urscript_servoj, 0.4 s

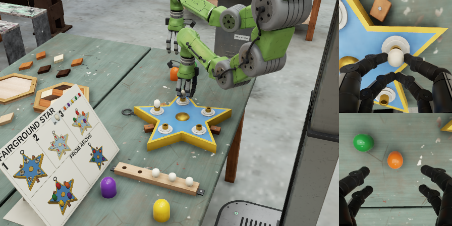R joints 22 17 39 48 133 130 21, 559 -388 176, 0 0 -100, 0 100 0, 82, tips 18 -49 147, 18 49 147, -18 49 147, -18 -49 147. L joints -44 14 22 60 140 120 -94, 424 -136 88, -1 0 -100, -13 -99 0, 21, tips 18 18 147, 18 -19 146, -18 -5 147, -18 6 147. Torso joints 831. Base. Camera 30 1187 941, 28 -77 -57, -94 -34 0
servoj([0.3775, 0.2910, 0.6875, 0.8311, 2.3164, 2.2769, 0.3677]) # right
rq_move(90) # right
set_thumb([0.018, -0.049, 0.147]) # right
set_index([0.018, 0.049, 0.147]) # right
set_middle([-0.018, 0.049, 0.147]) # right
set_ring([-0.018, -0.049, 0.147]) # right
servoj([-0.7691, 0.2467, 0.3892, 1.0537, 2.4357, 2.0864, -1.6376]) # left
rq_move(213) # left
set_thumb([0.018, 0.018, 0.147]) # left
set_index([0.018, -0.019, 0.146]) # left
set_middle([-0.018, -0.005, 0.147]) # left
set_ring([-0.018, 0.006, 0.147]) # left
set_torso([0.831])
set_base([0.000, 0.000, 0.0000])

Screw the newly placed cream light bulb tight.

rq_move(89) # right
servoj([-0.7554, 0.2216, 0.4372, 1.0241, 2.4351, 2.0842, -2.0734]) # left
rq_move(247) # left
set_thumb([0.018, -0.002, 0.138]) # left
set_index([0.018, 0.010, 0.133]) # left
set_middle([-0.018, 0.022, 0.129]) # left
set_ring([-0.018, -0.019, 0.130]) # left
set_base([0.000, 0.000, -0.0001])
